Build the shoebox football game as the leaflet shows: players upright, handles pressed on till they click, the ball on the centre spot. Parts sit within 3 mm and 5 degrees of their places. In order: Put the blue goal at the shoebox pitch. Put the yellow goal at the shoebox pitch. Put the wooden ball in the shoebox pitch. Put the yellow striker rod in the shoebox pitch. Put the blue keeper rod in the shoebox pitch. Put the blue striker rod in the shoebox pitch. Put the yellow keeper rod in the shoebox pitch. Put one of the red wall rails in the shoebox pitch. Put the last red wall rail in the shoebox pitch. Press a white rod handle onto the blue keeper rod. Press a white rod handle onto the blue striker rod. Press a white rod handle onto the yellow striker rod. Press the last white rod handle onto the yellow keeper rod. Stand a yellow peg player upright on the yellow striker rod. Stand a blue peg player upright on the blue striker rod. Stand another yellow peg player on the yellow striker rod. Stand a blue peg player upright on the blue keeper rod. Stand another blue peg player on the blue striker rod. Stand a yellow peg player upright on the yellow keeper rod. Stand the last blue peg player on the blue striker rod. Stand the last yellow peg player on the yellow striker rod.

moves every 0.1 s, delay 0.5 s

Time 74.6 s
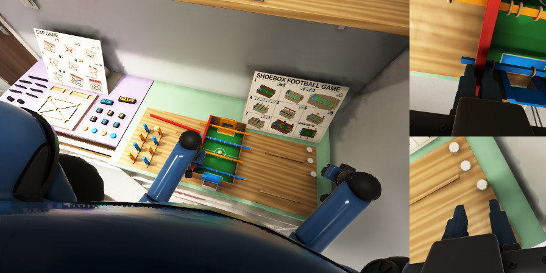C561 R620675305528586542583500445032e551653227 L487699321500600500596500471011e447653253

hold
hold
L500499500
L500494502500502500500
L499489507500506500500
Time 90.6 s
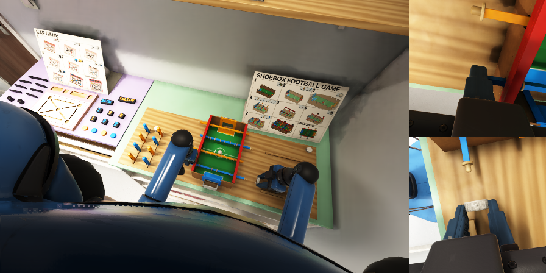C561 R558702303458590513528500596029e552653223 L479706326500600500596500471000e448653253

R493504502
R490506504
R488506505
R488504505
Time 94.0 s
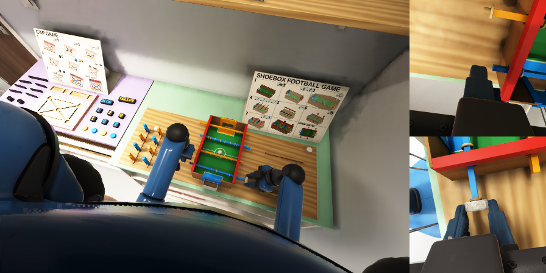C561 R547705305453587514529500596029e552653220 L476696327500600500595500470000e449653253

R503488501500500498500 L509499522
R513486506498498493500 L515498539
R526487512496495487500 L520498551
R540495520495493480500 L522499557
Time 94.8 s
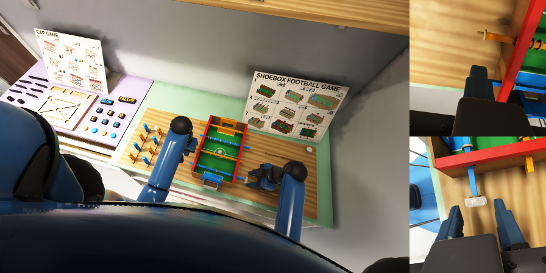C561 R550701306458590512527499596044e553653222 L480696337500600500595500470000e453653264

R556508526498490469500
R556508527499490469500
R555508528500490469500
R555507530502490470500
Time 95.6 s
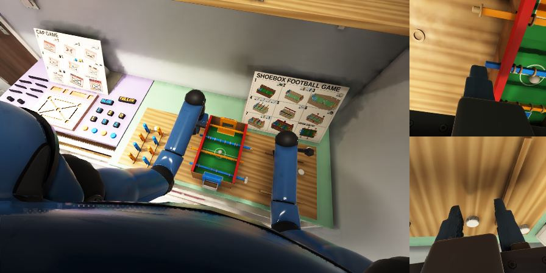C561 R594705328537593500500500600044e559652250 L490695363500600500595500470000e462648289

R523502514503494486500
R510502507502497493500
R502501502
hold
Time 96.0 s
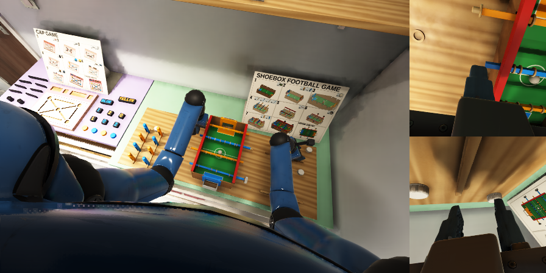C561 R618708341573568510486500599044e560649258 L490695363500600500595500470000e462648289

R500500499
hold
hold
R500500500500500500508
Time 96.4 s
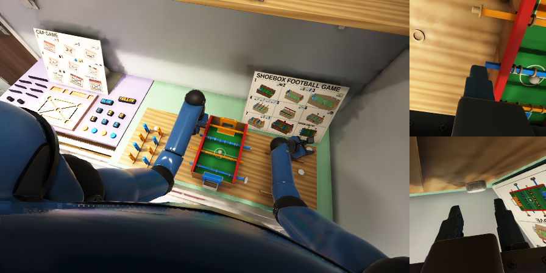C561 R629709348585549519478500598044e563646266 L490695363500600500595500470000e462648289

hold
hold
hold
hold
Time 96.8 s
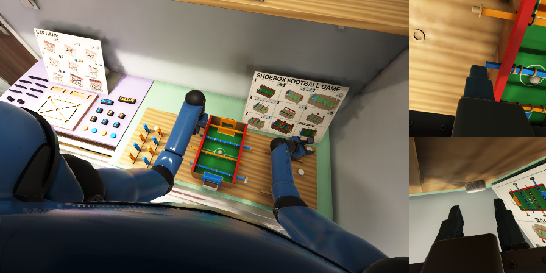C561 R629709348585549520478500597044e563646266 L490695363500600500595500470000e462648289

hold
R502502500
R505505501
R509509502
R511512502
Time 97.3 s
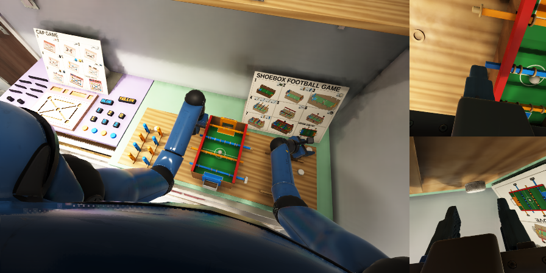C561 R629709348585549520478500597052e563646266 L490695363500600500595500470000e462648289

R510512502
R507509501500499500500
R504505501
hold
R500499500
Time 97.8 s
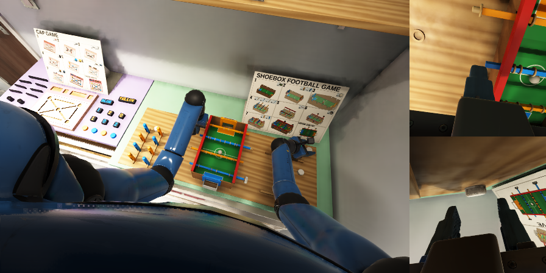C561 R632711348585549519478500598052e564645269 L490695363500600500595500470000e462648289

hold
hold
R500500500500500500460
R500500500500500500460
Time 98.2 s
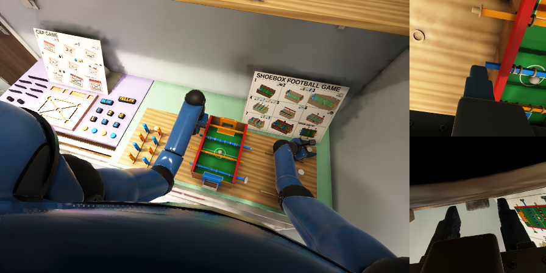C561 R635715349585549520477500597052e567642273 L490695363500600500595500470000e462648289

R500499500500500500460
R500499500500500500460
R500500499500500500465
hold
R498498499500501501500 L500501500
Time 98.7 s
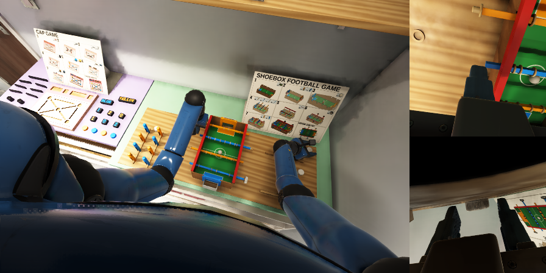C561 R635715349585549520477500597052e567642273 L490695363500600500595500470000e462648289

R494493499499502504500 L500504500
R485490497498504511500 L500509500
R471489493497507520500 L499513500500499500500
R458491491496510528500 L499515499
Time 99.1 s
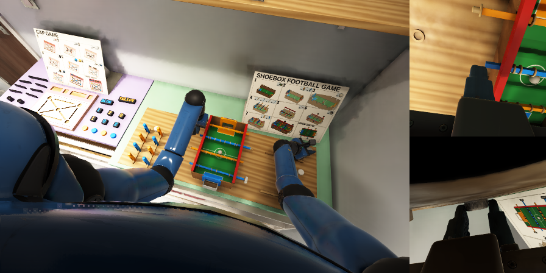C561 R635715349585549520477500597029e567642273 L490695363500600500595500470000e462648289

R448494491496511535500 L499516499
R443495491497512539500 L500514500
R441494491498512540500 L500510501
R440493492500512540500 L500506500
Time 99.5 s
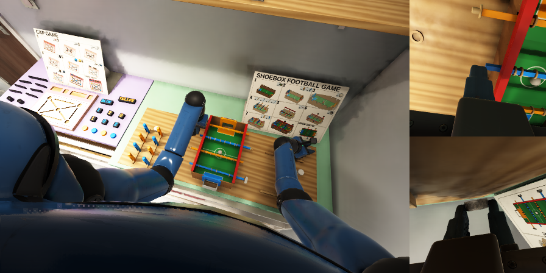C561 R632713348581556517480499598029e565644269 L490698363500600500595500470000e462648288

R440491493502513540500
R441489493504513539500 L500500499
R443488494506513538500
R451489495507511533500
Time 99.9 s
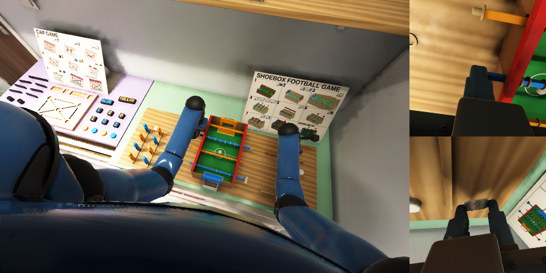C561 R610710344546589503497499600029e564646266 L490704363500600500596500471000e462649288

R464491497506508524500
R478494499503505515500
R491498500501503507500
hold
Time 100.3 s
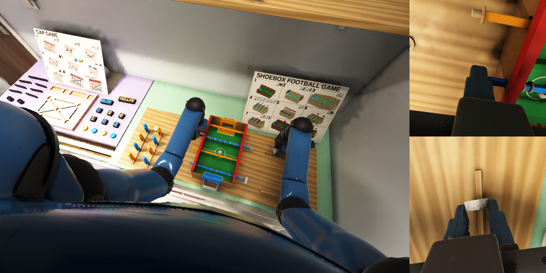C561 R584706341490599503516499599029e565647263 L490706363500600500596500471000e462649288

hold
hold
R496502501
R491505502
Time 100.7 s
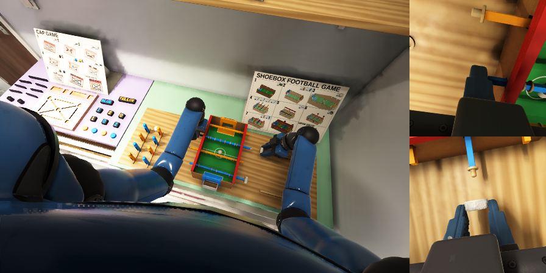C561 R567702340455588514528500596029e565649257 L490706363500600500596500471000e462649288

R488506504
R486506505
R487504505
R490502503
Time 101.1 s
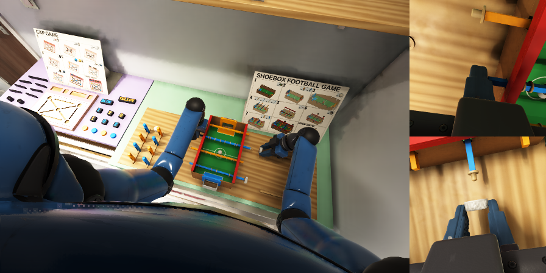C561 R567702339454588514529500596029e565649257 L490706363500600500596500471000e462649288

R492500502
R493500502
R494499502
R494499502
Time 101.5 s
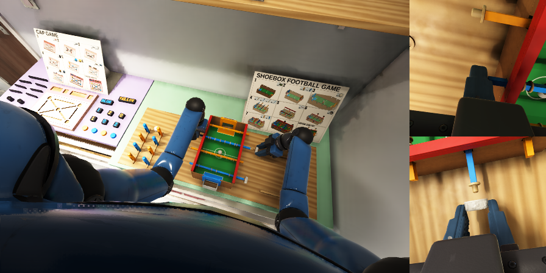C561 R562704341454588514529500596029e564649257 L490706363500600500596500471000e462649288

hold
hold
R498500500
hold
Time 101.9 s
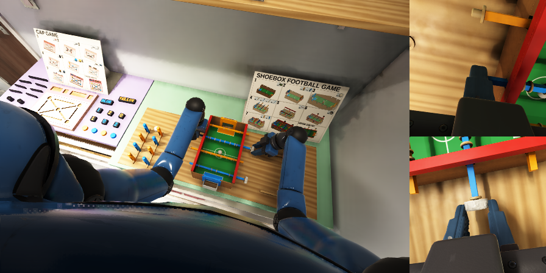C561 R558705342454588514529500596029e563649257 L490706363500600500596500471000e462649288

hold
R500500499 L499500500
R502500498 L496498501
R504500497 L495491502
R504500497 L495483501
L496479501
L498480500
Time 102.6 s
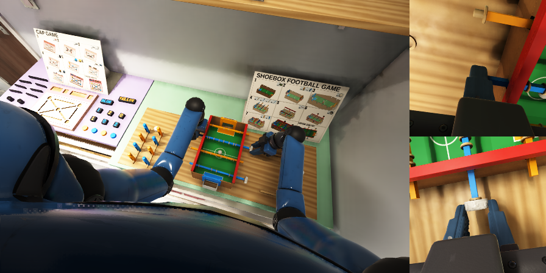C561 R557705343454588514529500596029e562649258 L489706363499600500596501471000e462649288

L499487500
hold
hold
hold
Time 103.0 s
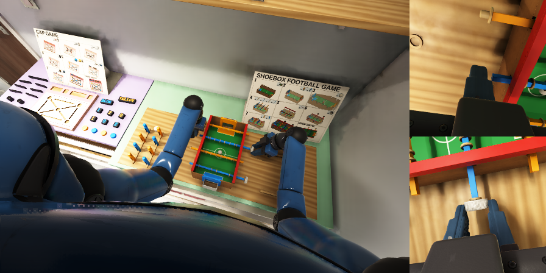C561 R558705342454588514529500596029e563649257 L488702363500600500596500471000e461649288

R500500499500500499515 L500499500500500500537
hold
hold
hold
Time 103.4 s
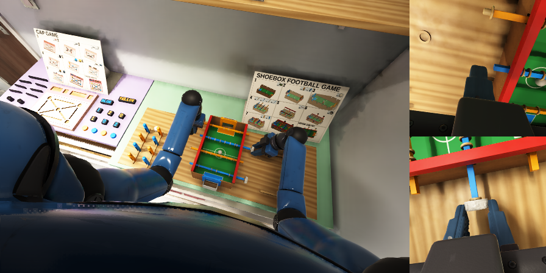C561 R558705342454587514529500596029e563649257 L487697364500600500596500471000e461648289

hold
R500499500
hold
hold
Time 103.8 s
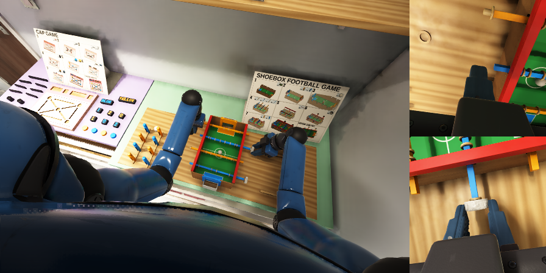C561 R558705342454588515530499596029e563650256 L487696364500600500596500471000e461648289

R500496500 L498501505502502500500
R500488500500501500500 L494503515506506500500
R498481498499508500500 L487506528511511500500
R495478495499518499500 L480509541516517499500
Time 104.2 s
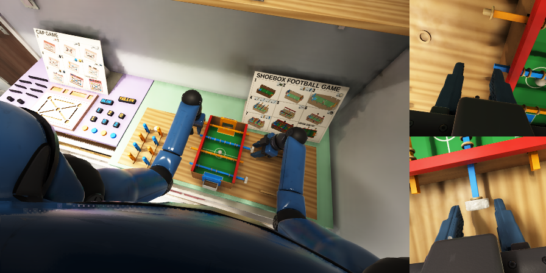C561 R558705342455588514529499596044e562650256 L487696364500600500596500471037e461648289

R491481491499527498500 L472511546515522500500
R489487488499536498500 L465512543511525503500
R488491487498541498500 L458513534507527506500
R489494486498543499500 L453514522503528509500
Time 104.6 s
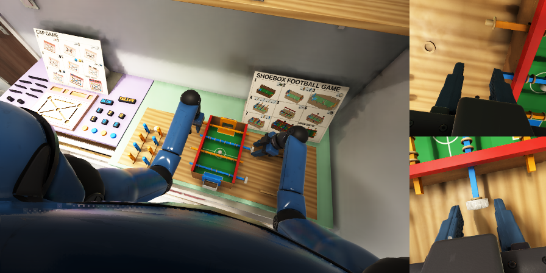C561 R558701342455588515532500595044e562650256 L485698368500600506594502465037e461648289

R490495485498543499500 L453514510497525513500
R490496483497543499500 L458512499491520518500
R490498484497542500500 L466510491485513523500
R490503484497540501500 L474506487481507528500
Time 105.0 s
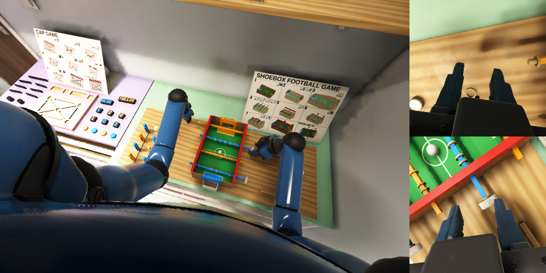C561 R555694337469590531571500571044e558653244 L472703387503597524576513436037e457647293

R493507487498532501500 L481502488482503527500
R496508492499520500500 L488500491486501521500
R497507495499510501500 L493499495492501513500
R498503498499504501500 L497499498497501506500
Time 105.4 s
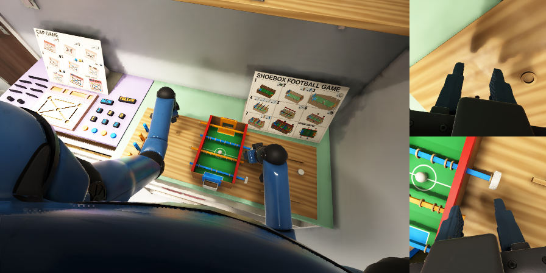C561 R550692331495591540599499513044e555653229 L453709390489598516546519413037e454644300

L499499498
hold
hold
hold
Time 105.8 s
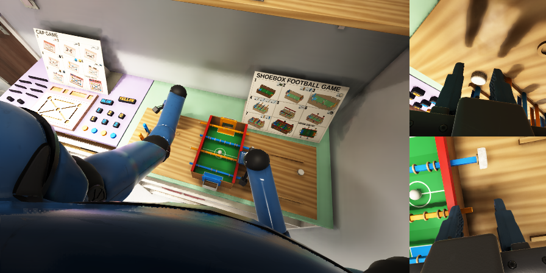C561 R547695325511592537596500472044e556653226 L445710386457590495536512408037e458637311

L500499501
R500499500e500507501 Le500508499
Re500513502 Le499515497
Re499516503 Le499519496
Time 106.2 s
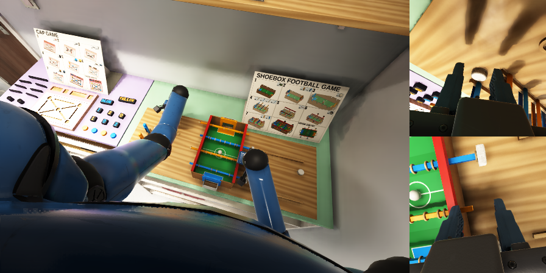C561 R547695325511593536596500471044e556653227 L445710385454589494535512407037e460636313

Re499517504 Le499519496
Re499519505 Le499521497
Re499520506 Le500521498
Re499520506 Le500521499
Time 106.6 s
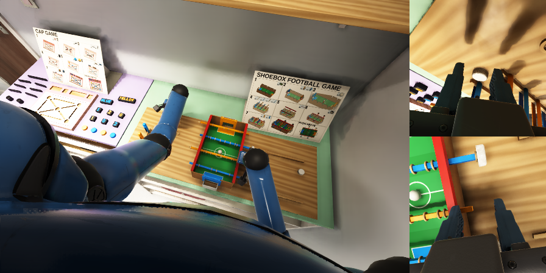C561 R547693325511593536596500471044e556652227 L445708385454589494536512407037e459636313

Re499519507 Le500519499
R500500500e499517507 L500500499e500517500
Re499514506 Le500514500
Re499512505 Le500511501
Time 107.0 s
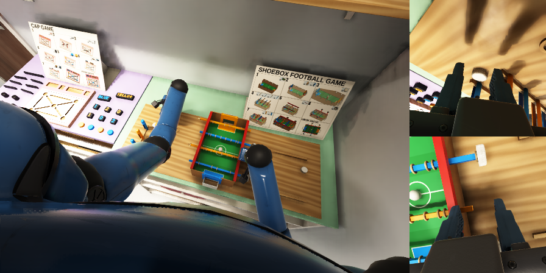C561 R547685325511593536596500471044e556652229 L445700385454589494535512407037e459637311

L500500500
R500501500e500504502 Le500504501
hold
hold
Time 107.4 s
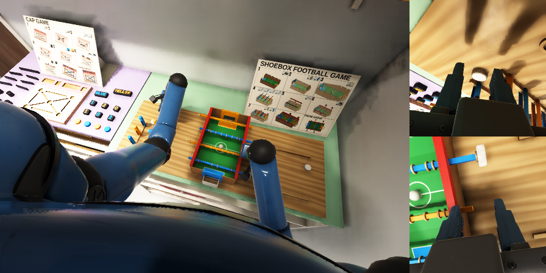C561 R547678325511593536596500471044e555653231 L445692385454589494536512407037e459638310

hold
hold
L496500497496501507500
L491500494491502515500
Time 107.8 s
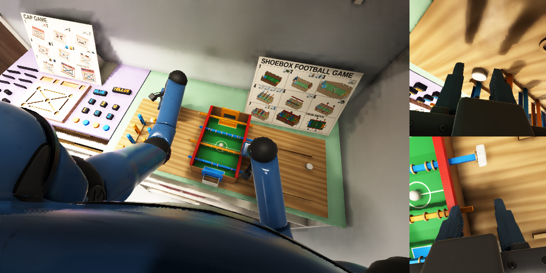C561 R547675325511593536596500471044e555653233 L445689385454589494535512407037e459638310

L487500492487504523500
L484499491484505529500
L485497492486505527500
L490497494490505521500
L495498496495503512500
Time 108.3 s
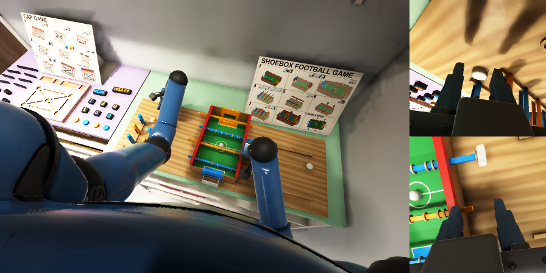C561 R547675325511593536596500471044e555653233 L444689385450586492535511407037e460638311

R500499499 L498499499498501504500
hold
hold
R500500500500500500460 L497504498
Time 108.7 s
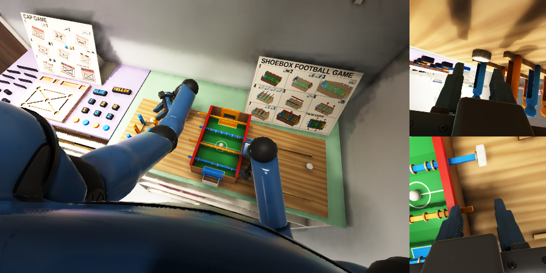C561 R547675325511593536596500471044e555653233 L437689381421558480526502403037e465631318

R500500500500500500460 L495509497
R500500500500500500460 L493512496
R500500500500500500463 L491512497
L492510497
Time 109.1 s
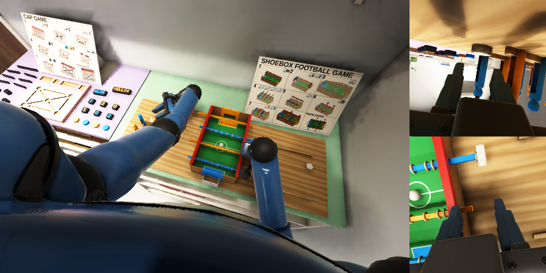C561 R547675325511593536596500471044e555653233 L436688381415548480523500403037e467628322

L495507498
hold
hold
hold
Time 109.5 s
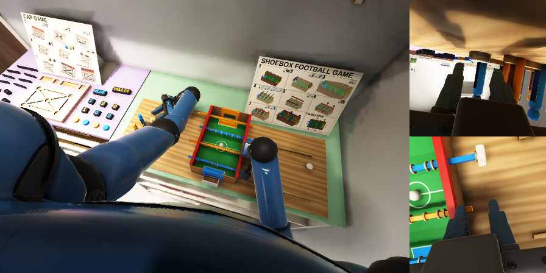C561 R547675325511593536596500471023e555653233 L434692379415548480523499403037e467628322

hold
hold
hold
L499500500501500500463
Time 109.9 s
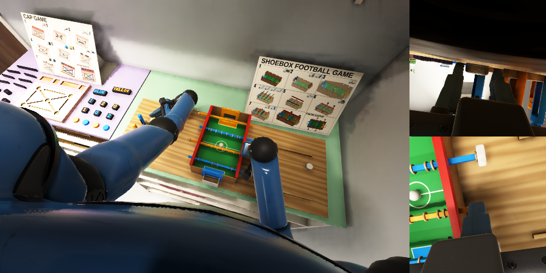C561 R547675325511593536596500471000e555653233 L432695378415549480523500403037e466627322

hold
hold
hold
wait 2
R500501500 L500496500
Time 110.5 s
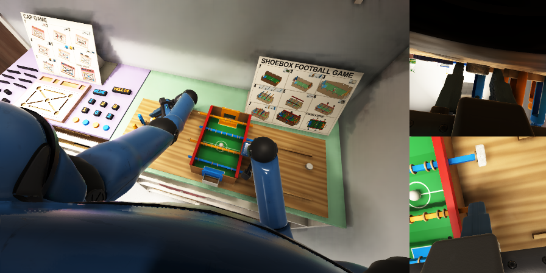C561 R547675325511593536596500471000e555653233 L432695379415549480523500403037e466628322

R500504500 L500488500
R500508500 L500478500
R500513500 L500466500
R501516499 L501460499501501500500
R501516500 L502459498504501499500
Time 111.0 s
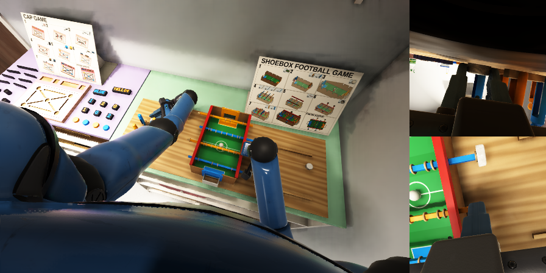C561 R547675325511593536596500471000e555653233 L431695379415549480523500403029e465628322

R501513500 L505466496510502496500
R500509500 L508477495517505492500
R500506500 L510485494522507489500
L514491492525511486500
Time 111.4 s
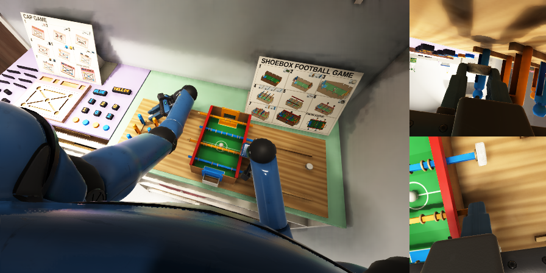C561 R547679326511593536596500471000e555653232 L432686379415549480523500403029e464634316

L517497491527515483500
L522502488525520477500
L528506484519526472500
L531509481513530471500
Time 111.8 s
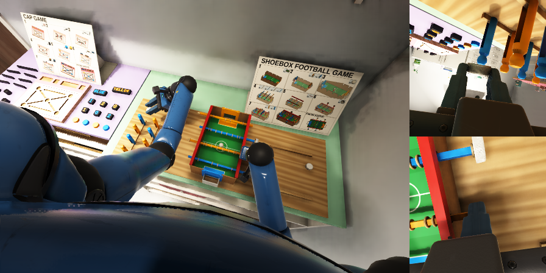C561 R547685326511593536596500471000e555653229 L434672377419558493519514403029e462641304

L532512479509532472500
L533513477504532473500
L532514475497531473500
L530514475489529474500
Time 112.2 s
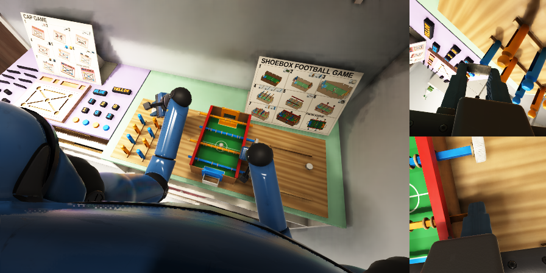C561 R547685326511593536596500471000e555653229 L441670373440573534507547412029e456651280

L527514474480526476500
L523513475475523479500
L516509480479517485500
L510505487485510490500
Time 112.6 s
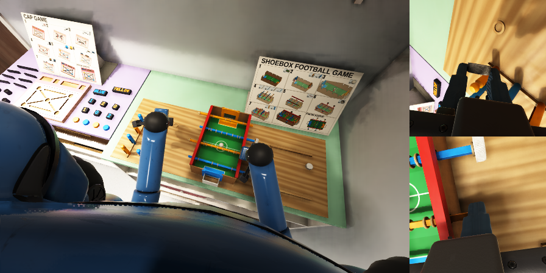C561 R547685326511593536596500471000e555653230 L456674364497580560490559420029e451653254

L504502493492505495500
L501500498
hold
hold
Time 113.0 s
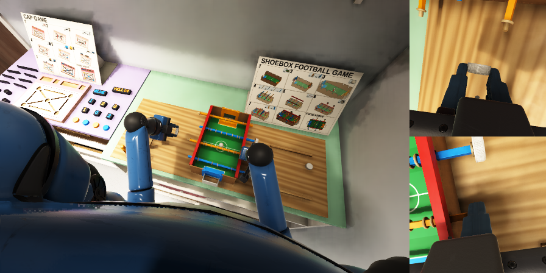C561 R547685326511593536596500471000e555653229 L467680353546584531477544413029e451653259

L504503499
L508506497
L510507496
L511506495
